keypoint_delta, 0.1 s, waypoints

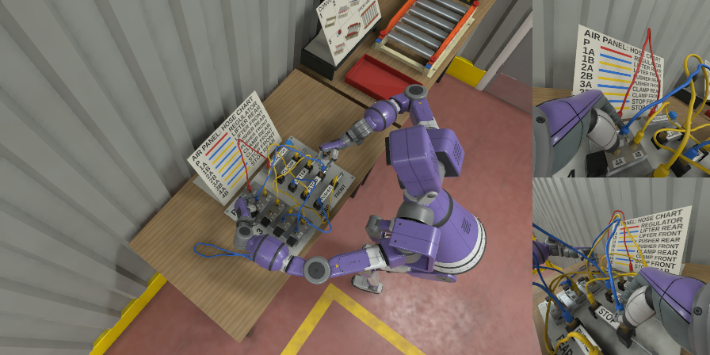R 211 1438 727, -24 71 -66, -96 -7 27, 1, tips 16 36 124, 17 59 125, 7 45 63, -10 43 56. L -76 1444 585, 54 61 58, 70 6 -71, 3, tips 14 -34 124, 16 -59 125, 7 -46 63, -11 -43 56. Base. Camera 2370, -2 90 43, 100 2 0

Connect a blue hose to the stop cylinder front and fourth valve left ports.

R500506500496500501504500499t502524490i504475488m500499500r500499500 L501501503499501497505503491t502486495i502514495m500500500r500500500 B500500500
